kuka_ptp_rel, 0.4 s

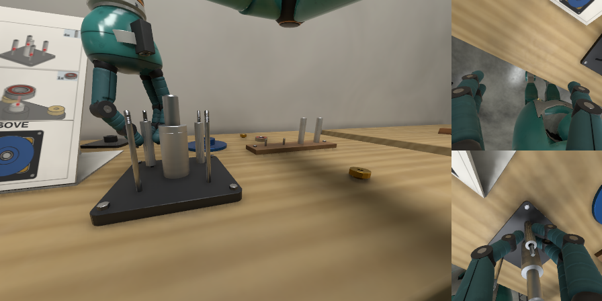R joints 120 61 -79 117 -76 89 -30, 423 -113 65, -1 -6 -100, 36 -93 5, 10, tips 0 -13 145, 12 15 146, -12 13 146. L joints 120 72 -54 129 -58 102 1, 330 149 178, 0 0 -100, 0 -100 0, 126, tips 0 75 145, 12 -74 147, -12 -74 147. Torso joints 404. Base. Camera 170 -60 101, 74 -62 -26, -65 -76 0

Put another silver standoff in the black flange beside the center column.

R: PTP_REL {A1 6.26, A2 2.21, A3 2.08, A4 -2.79, A5 7.19, A6 4.56, A7 -4.08}
R: GRIP(30.2)
R: SET_thumb({thumb_x 0.0, thumb_y -9.4, thumb_z 0.2})
R: SET_index({index_x 0.0, index_y 6.0, index_z 1.0})
R: SET_middle({middle_x 0.0, middle_y 8.9, middle_z -0.1})
L: PTP_REL {A1 0.25, A2 -0.12, A3 0.04, A4 -0.14, A5 0.11, A6 0.14, A7 0.10}
SET_torso({t1 -0.9})
